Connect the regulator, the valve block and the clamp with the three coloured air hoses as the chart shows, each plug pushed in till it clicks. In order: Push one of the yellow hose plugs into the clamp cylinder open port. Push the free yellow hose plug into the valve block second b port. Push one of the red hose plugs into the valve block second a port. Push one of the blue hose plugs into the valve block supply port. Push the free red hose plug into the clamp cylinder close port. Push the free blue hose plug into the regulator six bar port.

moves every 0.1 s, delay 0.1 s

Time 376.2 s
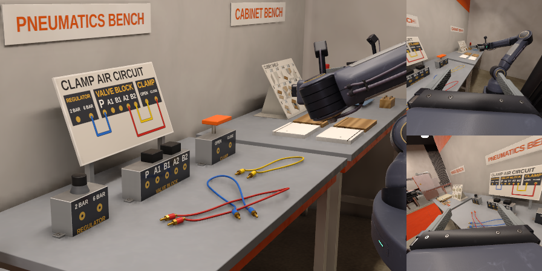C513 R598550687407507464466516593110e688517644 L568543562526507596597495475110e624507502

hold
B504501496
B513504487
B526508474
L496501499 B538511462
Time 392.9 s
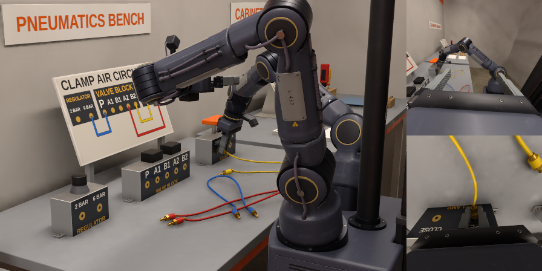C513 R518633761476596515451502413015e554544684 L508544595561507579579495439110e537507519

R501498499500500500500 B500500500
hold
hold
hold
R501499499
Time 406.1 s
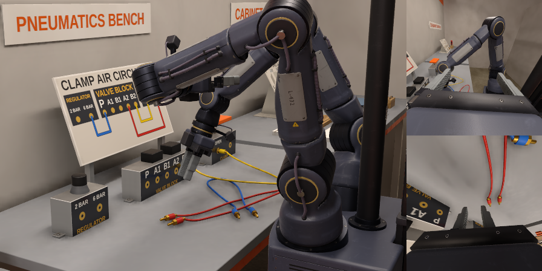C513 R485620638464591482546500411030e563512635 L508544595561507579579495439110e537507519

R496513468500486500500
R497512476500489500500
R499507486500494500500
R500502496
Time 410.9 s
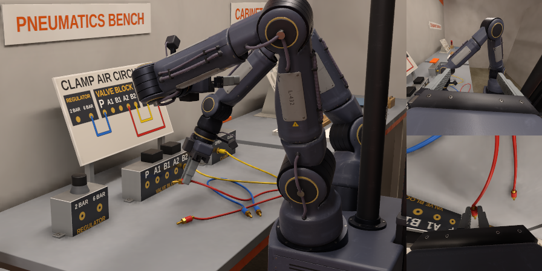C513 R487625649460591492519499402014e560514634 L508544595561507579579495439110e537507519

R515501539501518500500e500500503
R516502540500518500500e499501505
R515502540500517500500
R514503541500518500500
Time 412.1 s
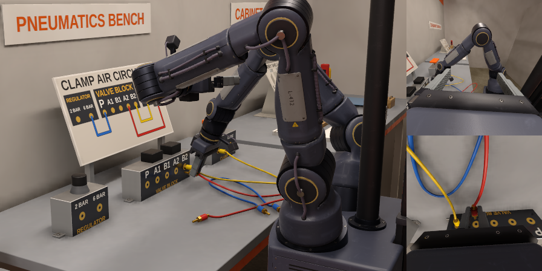C513 R492633691466592518453500412014e548523639 L508544595561507579579495439110e537507518

R501499500
hold
hold
R494499503
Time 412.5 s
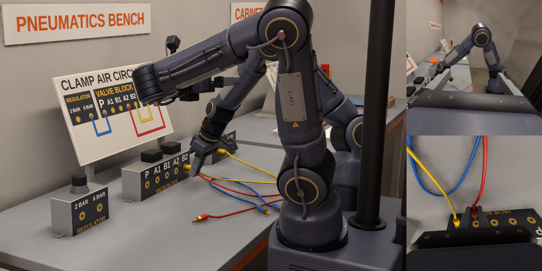C513 R492633691465592518453500412014e548523639 L508544595561507579579495439110e537507518

R487499507500501500500e488510496
R486499508e488511496
R489499506e492508499
R491499506e493507501
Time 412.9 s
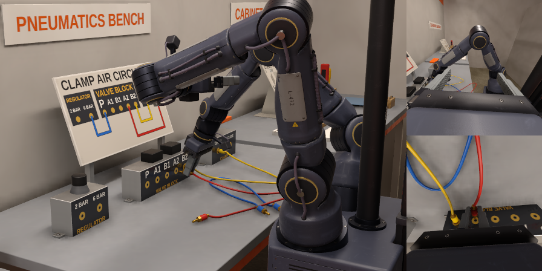C513 R487633694466592519452500412014e545526638 L508544595561507579579495439110e537507518

R491499506
R490499506
R489499507
R489499507501500501500
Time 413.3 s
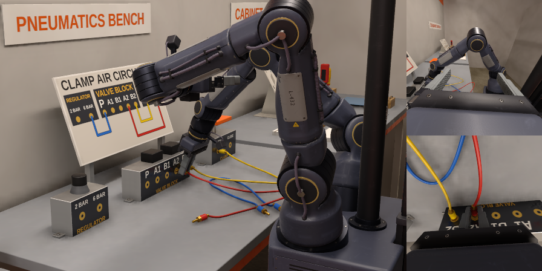C513 R483633696466592518452500412014e542529639 L508543595561507579579495439110e537507518

R489499507
R489499507
R491499506
hold
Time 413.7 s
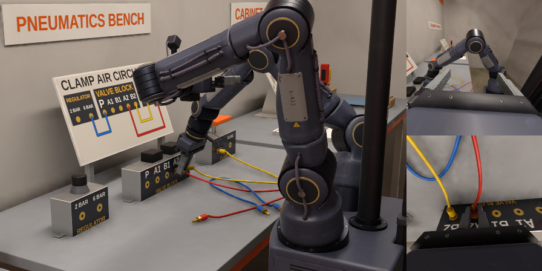C513 R482633697467593518452500412014e540531639 L508543595561507579579495439110e537507519

hold
R495499504
R498499502
R501499501
R503499499
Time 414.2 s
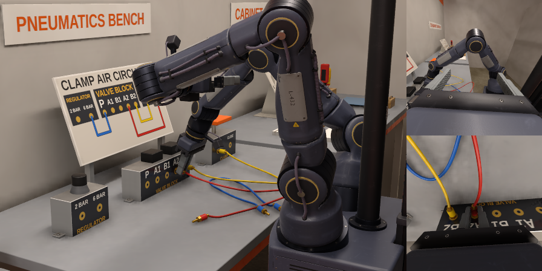C513 R482633697466592518452500412014e541530639 L508544595561507579579495439110e537507519

hold
hold
hold
hold
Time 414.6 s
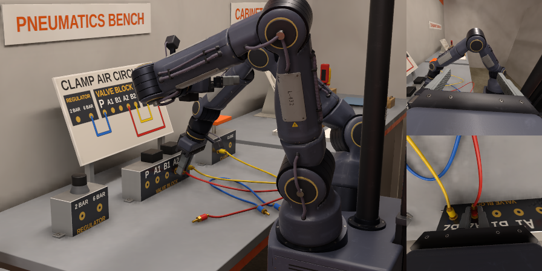C513 R482633697465592519452500412014e541529639 L508544595561507579579495439110e537507519

R501499500
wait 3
R502499500500500500516
hold
hold
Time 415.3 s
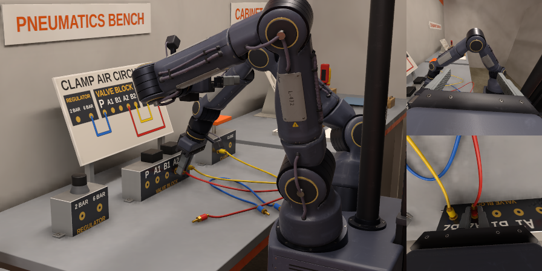C513 R482633697465592519452500412014e541529639 L508544595561507579579495439110e537507518

hold
hold
hold
hold
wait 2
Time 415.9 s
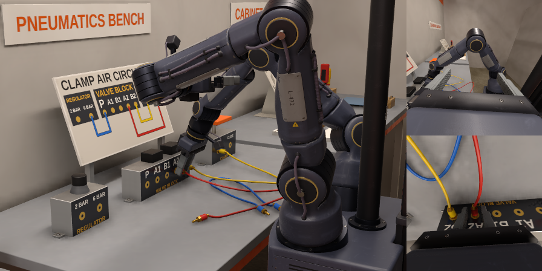C513 R482633697465592519452500412030e542529639 L508544595561507579579495439110e537507518

R508486495500499500500 L494499488500494500500
R516474490500497500500 L486499476500488500500
R517474486500491500500 L483499465500483501500
R514485487499484500500 L483499461500481500500
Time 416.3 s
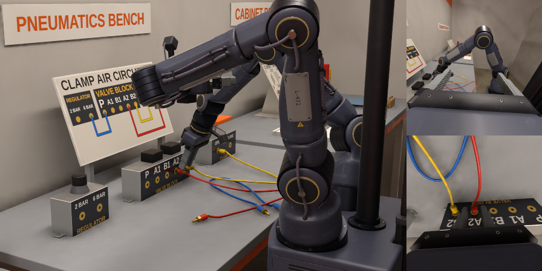C513 R486626694465592518455500411030e546525637 L504543588551507586586495449110e541507517

R513492488499481499500 L484500459500481500500
R514494487500480499500 L486500460500482500500
R514494484500480499500 L491499465500484500500
R514496484500481499500e517491510 L495499473500488500500
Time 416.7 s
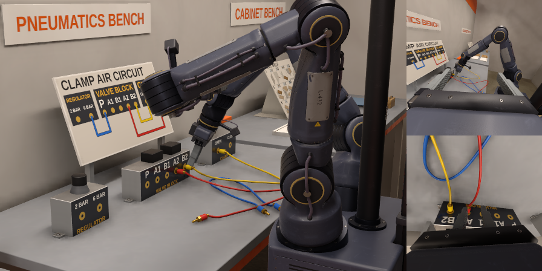C513 R491623688462592507482500402030e556518643 L496544571525507596597495475110e551507515

R514498485500481499500e514493509 L499499486500493500500
R514498485499481500500e514494510 L500500495
R515499485499481500500e514494511
R515499484500481499500e513495510
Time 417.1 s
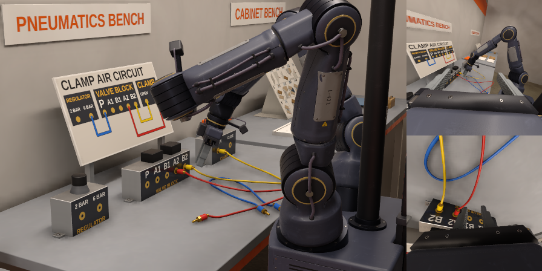C513 R497622682462593496510500401030e563514647 L495544565517506598599495484110e556506516

R515499484500481499500e512496508
R515500484500481499500
R515500484500481499500
R515500485500481499500
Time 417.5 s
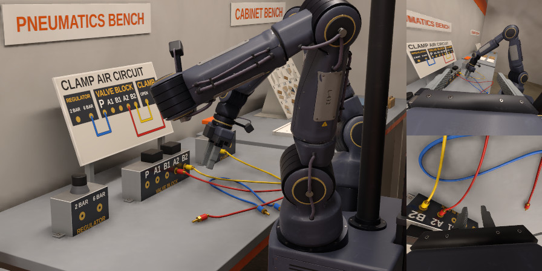C513 R503622675466593486538500408030e568512651 L495544565517507598598495484110e556506516

R516500485500481499500
R515500485500481500500
R515500484500481500500
R516500485501481499500
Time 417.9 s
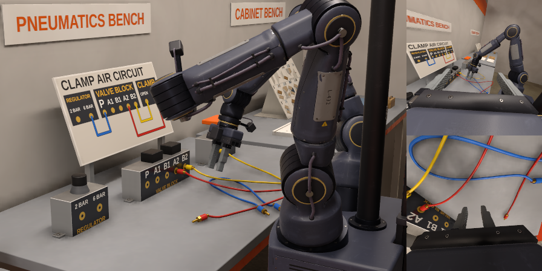C513 R509622668472593477563500422030e572511653 L495544565517507598598495483110e556506516

R516499485501480499500
R515500485500481500500
R515500485500481500500
R516500485501481499500
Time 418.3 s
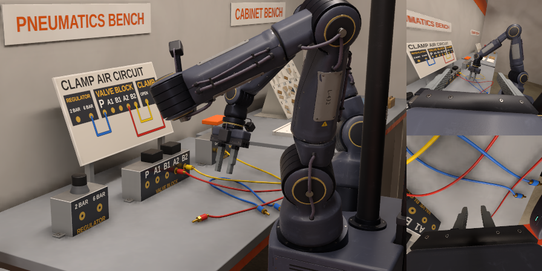C513 R515622662480594471582500443030e575511655 L495544565517507598598495483110e556506516

R516500486501481499500e503498497
R516500485500480500500e503498497
R516500485500480500500
R517501486501481500500
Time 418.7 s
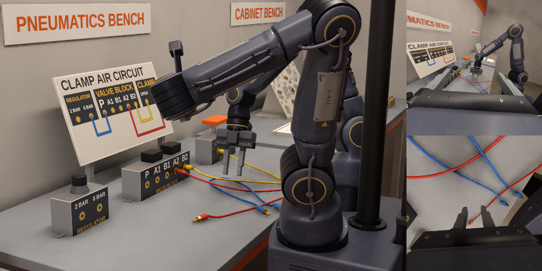C513 R522623655490594468595500470030e577510654 L495544565517507598598495483110e556507516

R516501486501481500500
R516501486501481500500
R516501486500481500500
R516501487500481500500
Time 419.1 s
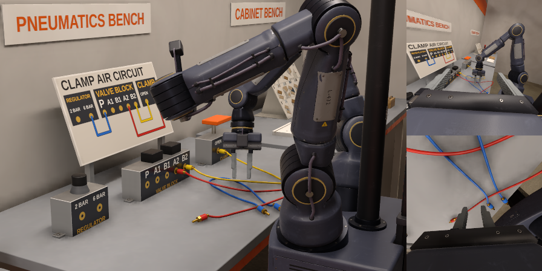C513 R528623649499595468600500498030e579509654 L495544565517507598598495483110e556507516

R515502487501481500500
R515503486501481500500
R515503486501481500500
R515503488501482500500
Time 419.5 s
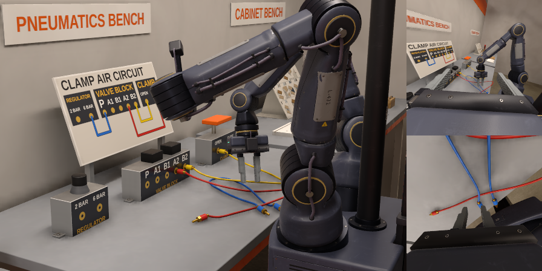C513 R534624643508595470596500526030e579509653 L495544565517507598598495483110e556507516

R513503490500485500500
R510502492500489500500e498499495
R505501496500494500500
R502500498500497500500
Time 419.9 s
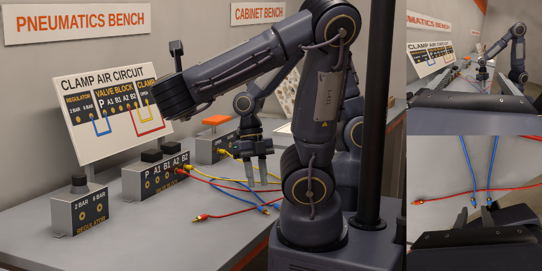C513 R539626639514595473589500545030e579508652 L495543565517507598598495483110e556506516

hold
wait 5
L502498500
hold
hold
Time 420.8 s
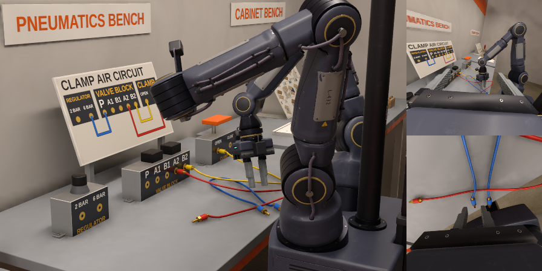C513 R539626639514595473589500546030e579508652 L495543565517507598598495484110e556506516

hold
R502512495502497501500 L501500500
R503524490504494502500
R504527490503494502500
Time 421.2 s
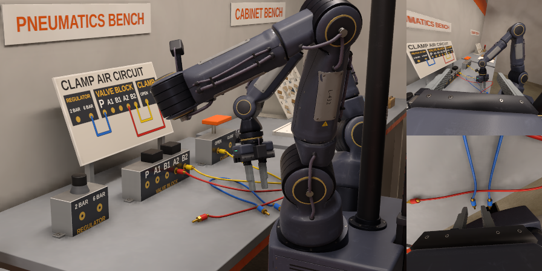C513 R539629638514596475587500549030e577509651 L496543566517507598598495483110e556506516

R504523493502496502500
R503517496
R503511497
R502508498
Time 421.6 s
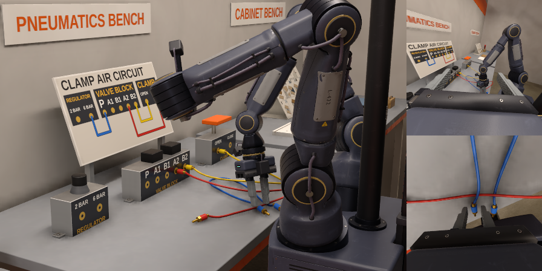C513 R540639635514597478585500553030e568512650 L495543565517507598598495484110e556506516

R502506499
R502505499
R502505499
R501504499
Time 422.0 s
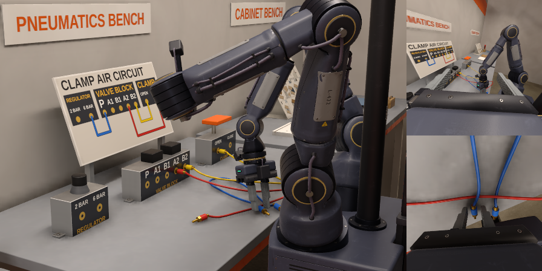C513 R541641634514597478585500553030e566513650 L495543565517507598598495484110e556506516

R501503499
hold
hold
R501499500500500500469
hold
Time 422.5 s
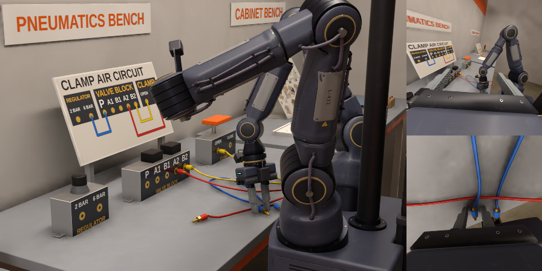C513 R541643634514597478585500553030e564514650 L495543565517507598598495484110e556506516

hold
hold
hold
hold
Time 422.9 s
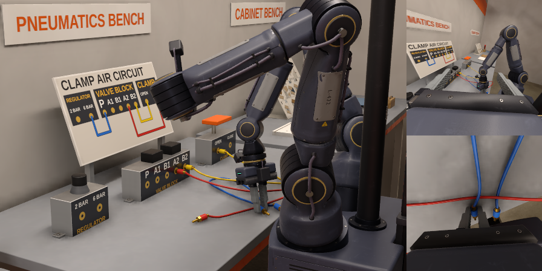C513 R541642634514597478585500553015e564514650 L495543565517507598598495484110e556506516

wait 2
R497489501500503500500
R492479502499507500500e517491495
R490477502499513500500e518490495
R490482501499517499500
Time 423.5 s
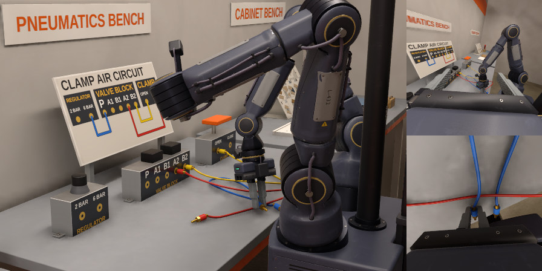C513 R539638634513597477587500549014e568512649 L495543565517507598598495483110e556507516

R489485502499519499500
R488487503499520500500
R486488503499520500500
R485489503499520500500
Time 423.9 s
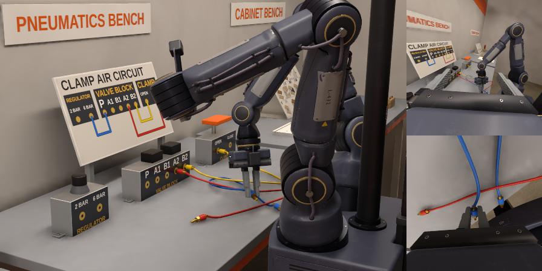C513 R534631635507596473597500524014e573510649 L495543565517506598598495483110e556506516

R484491503499519500500
R483493504499520500500
R483494504500519500500
R483496504500519501500
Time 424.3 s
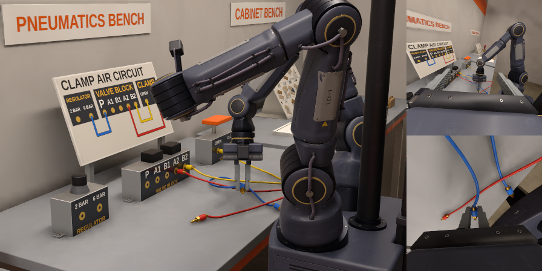C513 R526627637499596471600499494014e574509648 L495543565517507598598495484110e556506516

R482497504499519501500
R482498504499519501500e494501493
R482499505499520501500
R481499505499520501500
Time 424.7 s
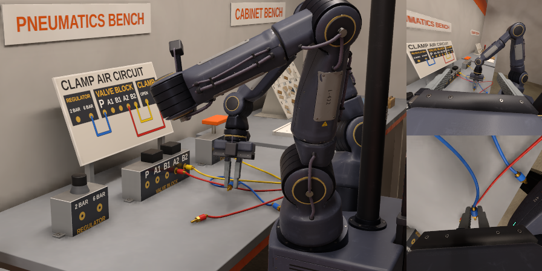C513 R518626638490595471594500466014e573509646 L495543565517507598598495484110e556506516

R482500505499519501500
R482500505500520500500
R482501505500520501500
R482501505499519501500
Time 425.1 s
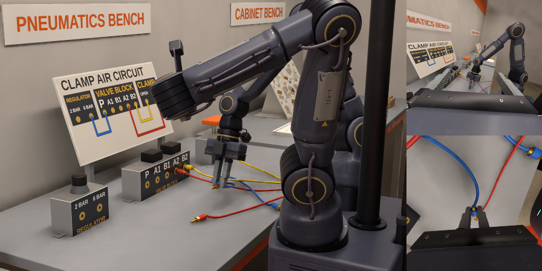C513 R510626641481595475579500439014e569510644 L495543565517507598598495484110e556506516

R482500506499520501500
R482500506500520501500
R483500505500519501500e490503484
R483500505500519501500e489504483
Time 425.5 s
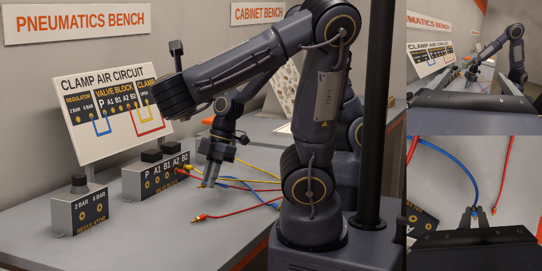C513 R502627643473594481558500419014e565511640 L495543565517507598598495484110e556506516

R483500506500519501500e490505484
R483501506500520502500e490506484
R483501506500520502500e489506482
R483501506500520501500e487508480
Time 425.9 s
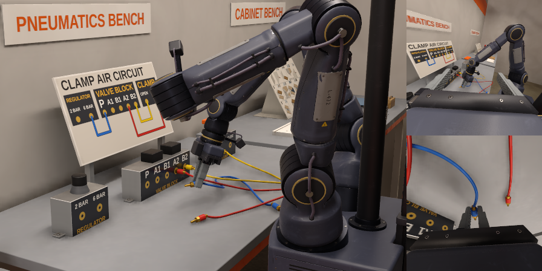C513 R493627645467594489533500405014e561514633 L495543565517507598598495484110e556507516

R483501507500519501500e487509479
R484502507500519502500e487510478
R484502507500520502500
R484502507500520501500
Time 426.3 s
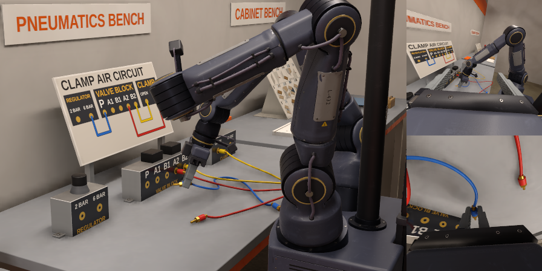C513 R486629648464593499504500400014e555517624 L495543565517507598598495484110e556506516

R485503508500520501500
R485505509500520501500
R486505508500519501500
R486506508500518502500
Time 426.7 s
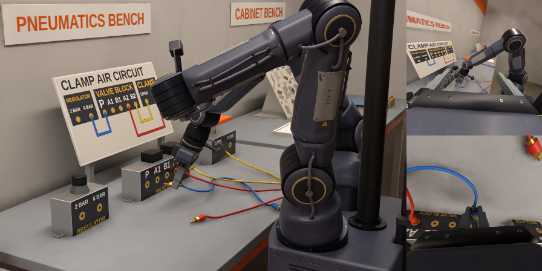C513 R479630652464593510474500403014e549524613 L495543565517507598598495484110e556506516

R487506508501515502500
R490507508501510501500
R494504505500506500500
hold
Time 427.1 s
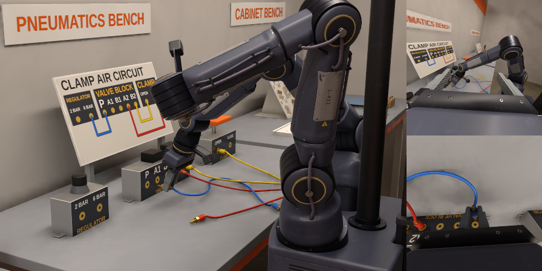C513 R473633655466592518454500411015e543532606 L495543565517506598598495484110e556506516

R501499501
hold
hold
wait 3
R494500504
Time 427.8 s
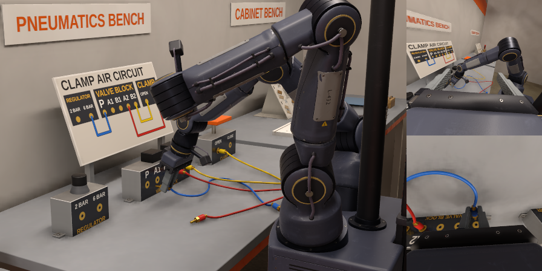C513 R472634655466592518452500412015e542533606 L495543565517506598598495484110e556506516

R487500508500501500500
R487500508
R490499507
R491499506
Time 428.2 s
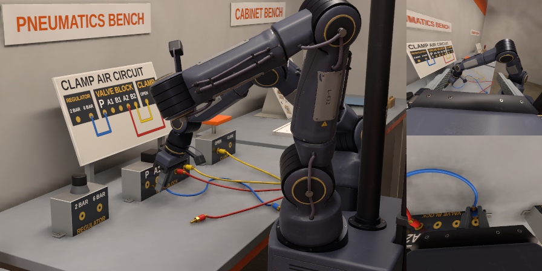C513 R467634658467592519451500413015e539536607 L495543565517506598598495484110e556506516

R490499506e493509503
R490499506e492510503
R490499506e493508504
R489499507e493508505
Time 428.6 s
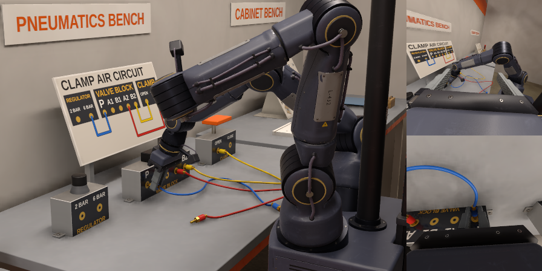C513 R463634660467593519451500413015e537539609 L496543565517506598598495484110e556507516

R489499507
R489500507
hold
hold
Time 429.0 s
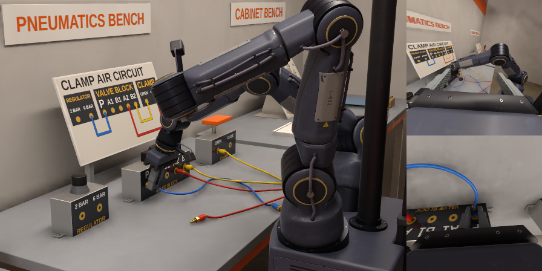C513 R461634661468593518451500413015e535541610 L496543565517506598598495484110e556507516

hold
R496500503
R499500502
R501499500
R503499499
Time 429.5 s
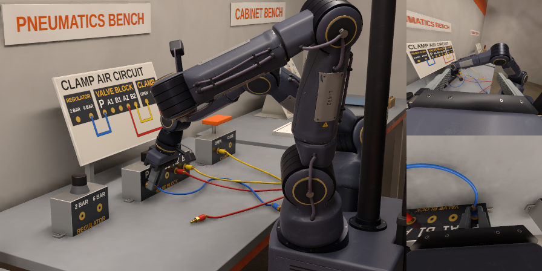C513 R461634661468593518451500413015e535541610 L496543565517506598598495484110e556507516

R503499499
hold
hold
R503499499499500500516
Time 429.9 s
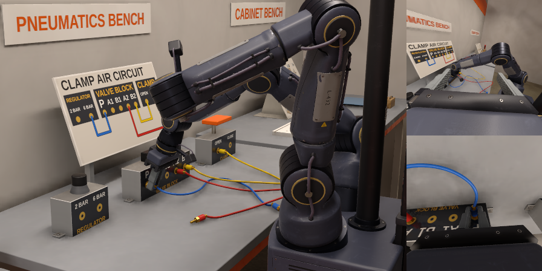C513 R461634661467592519451500413014e536540610 L495543565517506598598495484110e556507516

hold
hold
hold
R502499500
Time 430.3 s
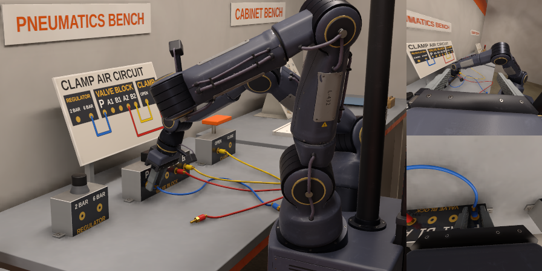C513 R462634660467592518451500413031e536540610 L495543565517506598598495484110e557507516

hold
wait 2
R508486496500499500500
R515474491500497500500
R518475486500491500500
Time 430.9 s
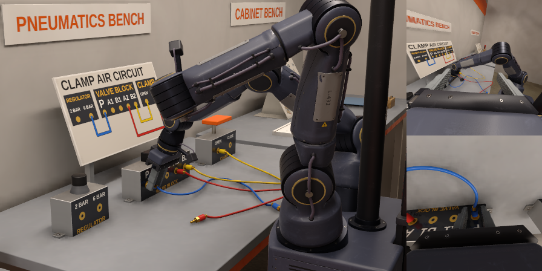C513 R463632660467593518452500412030e538538609 L495543565517506598598495484110e557507516

R519484484500485499500
R520490483500482499500
R520494481500481499500e518479508
R521497480500481499500e517482509
